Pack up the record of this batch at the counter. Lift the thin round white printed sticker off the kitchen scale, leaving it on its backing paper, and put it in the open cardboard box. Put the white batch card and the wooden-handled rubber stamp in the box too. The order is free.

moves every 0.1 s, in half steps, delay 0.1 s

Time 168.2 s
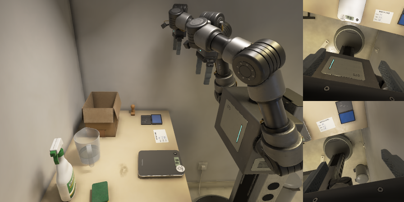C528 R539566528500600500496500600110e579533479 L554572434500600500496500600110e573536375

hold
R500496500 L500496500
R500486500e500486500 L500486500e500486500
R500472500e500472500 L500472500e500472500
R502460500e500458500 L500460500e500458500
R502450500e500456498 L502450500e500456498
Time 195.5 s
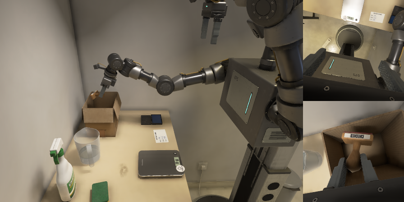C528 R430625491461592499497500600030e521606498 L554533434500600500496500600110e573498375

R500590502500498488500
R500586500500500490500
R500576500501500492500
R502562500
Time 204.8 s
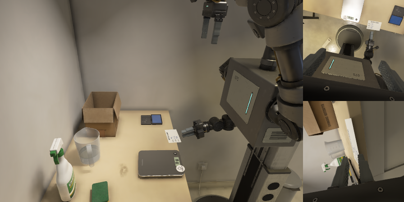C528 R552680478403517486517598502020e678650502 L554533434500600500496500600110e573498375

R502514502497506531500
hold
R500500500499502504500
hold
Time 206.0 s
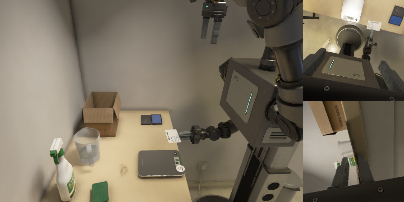C528 R545682477401504488504600500020e671656501 L554533434500600500496500600110e573498375

hold
R498500500
hold
R498500500500500500494
hold
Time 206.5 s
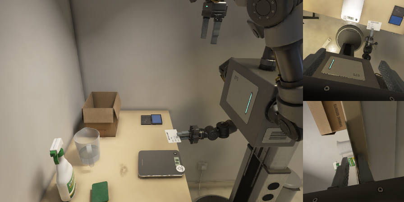C528 R544682477401504488504600501020e670657501 L554533434500600500496500600110e573498375

hold
hold
R502500500500500500495
hold
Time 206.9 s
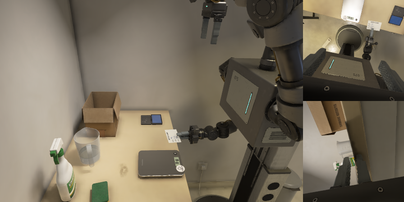C528 R543682478401504488504600501008e670657501 L554533434500600500496500600110e573498375

R500500500500500500497
hold
hold
hold
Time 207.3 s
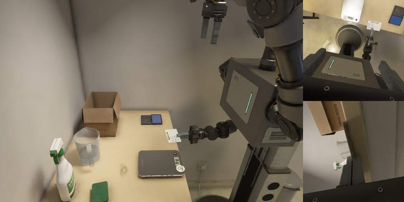C528 R544682478401504488504600501000e670657501 L554533434500600500496500600110e573498375

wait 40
R500498500
R502494500
R502482500
R504464499
R504454499
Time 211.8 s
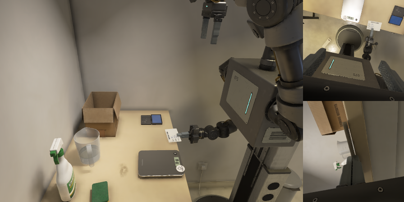C528 R544680478401504488504600501000e671656501 L554533434500600500496500600110e573498375

R504456499
R502468500
hold
hold
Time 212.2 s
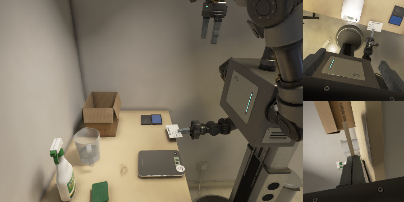C528 R544672478401504488504600501000e673654500 L554533434500600500496500600110e573498375

hold
R482490501502500502500
R458480501508500501500
R425462498514498500500
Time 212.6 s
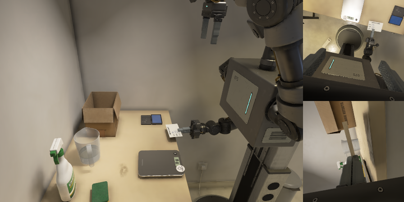C528 R542671478401504488504600502000e670657500 L554533434500600500496500600110e573498375

R402448495520494497500
R389436491522492499500
R389430489524492500500
R392424484527492502500
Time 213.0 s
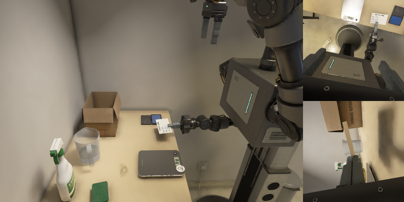C528 R523661476401506485504599515000e650669499 L554533434500600500496500600110e573498375

R394420480529490504500
R396422480531490503500
R394422482531490501500
R394422484532492499500
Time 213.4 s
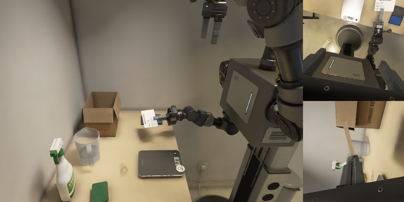C528 R501645473402508480500594535000e620676497 L554533434500600500496500600110e573498375

R393422488534494499500
R394422492534494497500
R394424496533494493500
R395426504535494489500
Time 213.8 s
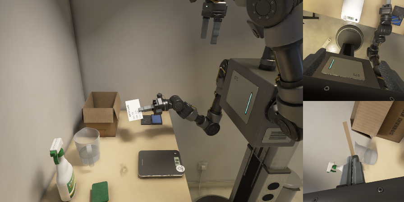C528 R480630470403514478500583556000e586672497 L554533434500600500496500600110e573498375

R392428511536496484500e331426518
R390432523539496480500
R393436529538494474500
R398442536539492468500
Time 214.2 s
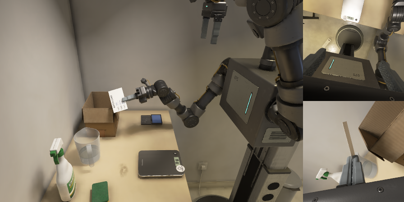C528 R458616474407530481506566575000e554655495 L554533435500600500496500600110e573498375

R405450539540490461500
R415458552540488457500
R425466564539486453500
R441478574537484452500
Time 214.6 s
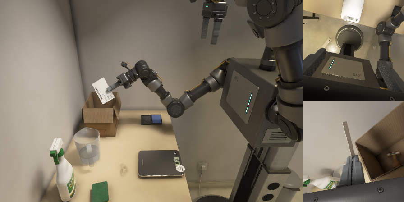C528 R439607482420558487514540591000e531627489 L554533434500600500496500600110e573498375

R457488578535482452500
R476498581531478453500
R490504580529474455500
R502518577524474458500
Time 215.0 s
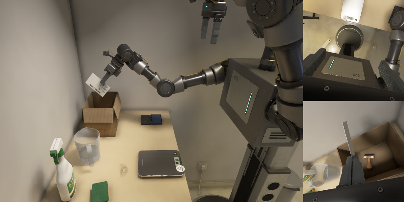C528 R431604498444583494509514599000e520601501 L554533434500600500496500600110e573498375

R508536566521476464500
R507562543512486474500
R503582522505494483500
R501596504502498488500
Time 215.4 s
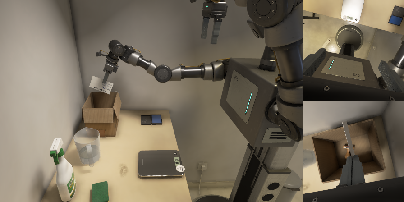C528 R432613509465594498497501600000e519593509 L554533434500600500496500600110e573498375

R500598498501500492500
R502592498501500494500
R502580500501500494500
R500566502
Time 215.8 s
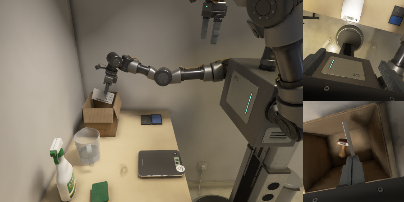C528 R433632509471596498496500600000e521600510 L554533434500600500496500600110e573498375

R500558502499500496500
R500554500499500496500
R500554498499500496500
R500554500499500496500
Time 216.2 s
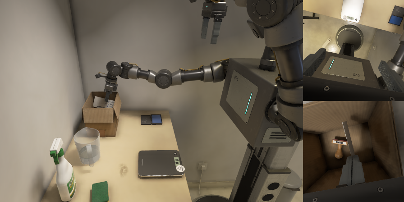C528 R433644509474597498496501600000e521602511 L554533434500600500496500600110e573498375

R502554500499500496500
R500552500501500496500
R500550498
R500538498500500498500
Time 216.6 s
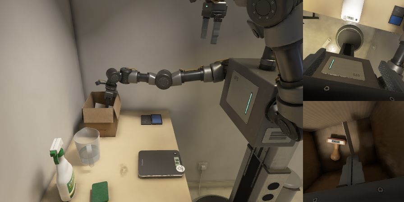C528 R433655509477597499496501600000e521602511 L554533434500600500496500600110e573498375

R502528500500500498500
R500512500
hold
R500500500
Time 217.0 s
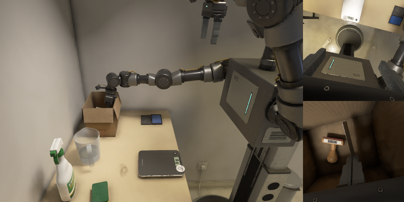C528 R433660509478597498496501600000e521602511 L554533434500600500496500600110e573498375

hold
hold
R500500500500500500524
hold
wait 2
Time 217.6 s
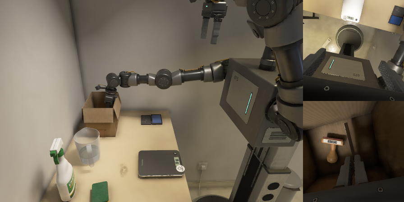C528 R433660509478597498496501600022e521602511 L554533434500600500496500600110e573498375

hold
hold
R500492500
R500476500500500502500
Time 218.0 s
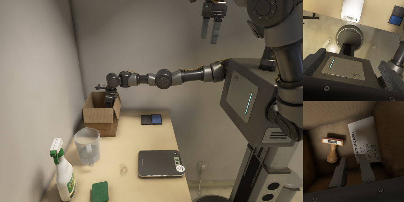C528 R433660509478597498496501600024e521602511 L554533434500600500496500600110e573498375

R500452498501500506500
R500430500501500508500
R498408500500500510500
R498392500500500512500
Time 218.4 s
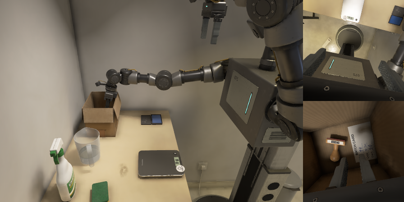C528 R432649509474596499496500600024e522604511 L554533434500600500496500600110e573498375

R499388496502500514500e495482493
R498386490506500515500
R496394474515498520500
R496418450526498526500
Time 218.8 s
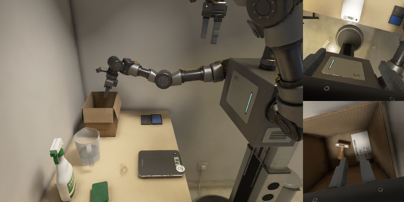C528 R432626508464593502496497600024e521601508 L554533434500600500496500600110e573498375

R500434425532498535500
R508440406531496544500
R518446394528490548497
R529452390526486553497
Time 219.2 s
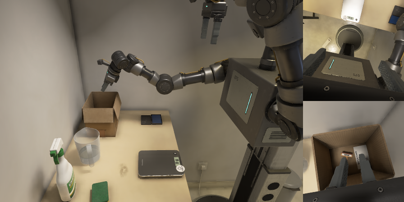C528 R432613493441578518498476597024e523612502 L554533434500600500496500600110e573498375

R540460391526480551497
R548468391526476549500
R554476390529470544500
R560488393530466538500
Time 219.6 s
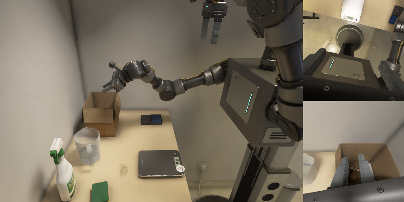C528 R441605471415549520497457590021e526618508 L554533434500600500496500600110e573498375

R564498395532460534500
R569508398531458530500
R572518406532454523500
R575530411533452515500
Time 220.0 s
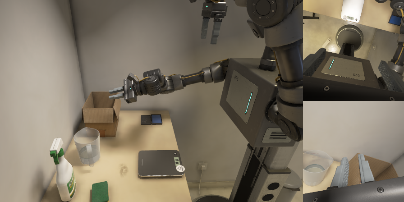C528 R454604450403525504487437576021e524609518 L554533434500600500496500600110e573498375

R576542417534450509500
R577550423533450503500
R575558434532450497500e485396504
R576566442533448491500
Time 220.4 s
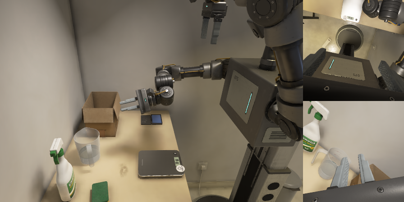C528 R470613434405521477470421553021e521592521 L554533434500600500496500600110e573498375

R573570452534450485500
R573574460533452481500e501462504
R572574468533454477500e500474500
R571572473534454474500
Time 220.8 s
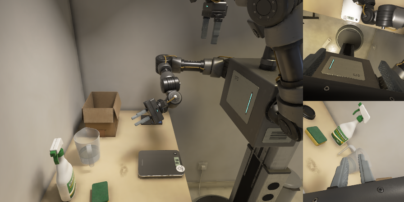C528 R485626425420537453449416521021e520581520 L554533434500600500496500600110e573498375

R573570476536456470500
R572566481535460468500
R572562483537464468500
R574560484539466468500e492460438
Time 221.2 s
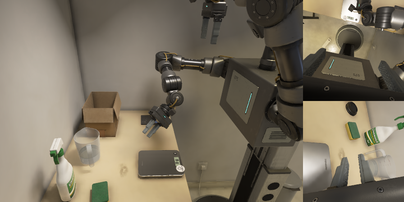C528 R500640420445563445433428484021e520576516 L554533434500600500496500600110e573498375

R577554486541470467500
R579550486543472467500
R580544483546474469500
R582540483548476470500
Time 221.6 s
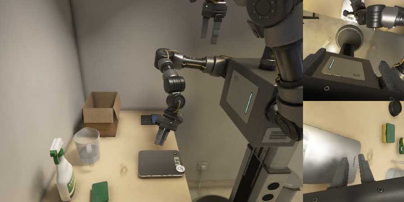C528 R515651417472587458426453452021e519570499 L554533434500600500496500600110e573498375

R584534481550478472500
R586532480551480474500
R576534482545484479500
R557540487534488485500e526510405
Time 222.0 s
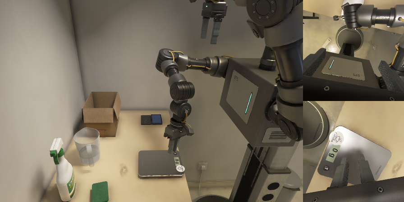C528 R532658414494599488429487431021e523567474 L554533434500600500496500600110e573498375

R533542493521494491500e518522436
R514538498e508524470
R502526502e501520492
Re498508502
